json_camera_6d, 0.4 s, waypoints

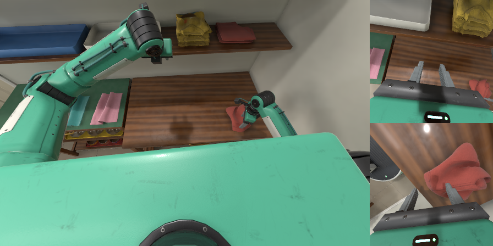R 345 -13 738, 0 43 90, 33 -85 40, 70. L -100 -276 515, -1 -24 97, 100 -2 0, 40. Base. Camera 1527, 0 -45 -89
{"right": {"position": [0.345, -0.013, 0.738], "rotation": [-0.945, -0.298, 0.136, 0.327, -0.854, 0.405], "gripper": 0.070}, "left": {"position": [-0.100, -0.276, 0.515], "rotation": [-0.016, -0.971, -0.237, 1.000, -0.017, 0.004], "gripper": 0.040}, "base": [0.000, 0.000, 0.000]}

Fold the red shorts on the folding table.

{"right": {"position": [0.352, 0.002, 0.738], "rotation": [-0.958, -0.259, 0.127, 0.288, -0.855, 0.431], "gripper": 0.070}, "left": {"position": [-0.100, -0.276, 0.515], "rotation": [-0.016, -0.971, -0.237, 1.000, -0.017, 0.004], "gripper": 0.040}, "base": [0.000, 0.000, 0.000]}
